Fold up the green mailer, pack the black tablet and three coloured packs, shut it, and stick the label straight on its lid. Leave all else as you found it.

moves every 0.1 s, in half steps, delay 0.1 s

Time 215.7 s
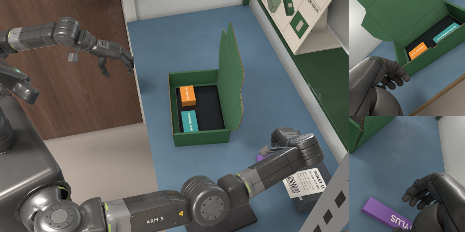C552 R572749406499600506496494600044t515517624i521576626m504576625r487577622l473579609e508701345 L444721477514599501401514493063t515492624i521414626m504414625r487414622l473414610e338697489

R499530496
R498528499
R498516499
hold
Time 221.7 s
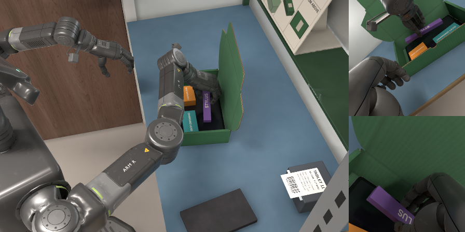C552 R519744465507600501600493505020t515526624i521562625m504561626r488559622l473559609e484695384 L444720477514599501401514493063t515492624i521414626m504414625r487414622l473414610e338697489

R498512499
R496524499
R496530499t498521494m501493497r500495498
R495524497
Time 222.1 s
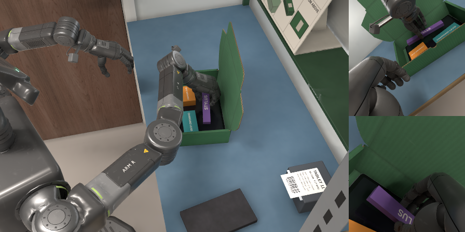C552 R519748466507600501600493506020t515526624i521562625m504561626r488559622l473559609e483697385 L443721477514599501401514493063t515492624i521414626m504414625r487414622l473414610e338697489

R495524497
R495522497t499516496i499491498m500495498r500497499
Rt500506499i500497499m500498499r500500501
R497506497502500501500t501500500i500501500m500501500r500502501l500501500
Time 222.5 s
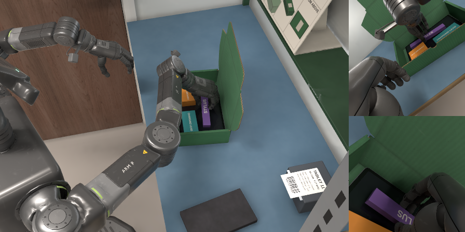C552 R518752466507600501600493506021t514525624i521561626m504561626r487557621l473559609e482699385 L443721477514599501401514493063t515492624i521414626m504414625r487414622l473414610e338697489

Rt501500500i500502500m500501500r500503501l500502500
Rt501499500i500502500m500502500r500504500l500503500
R499500498t501498500i500503500m500502500r500505501l500503500
Rt501495500i500506500m500507500r500509500l500507500
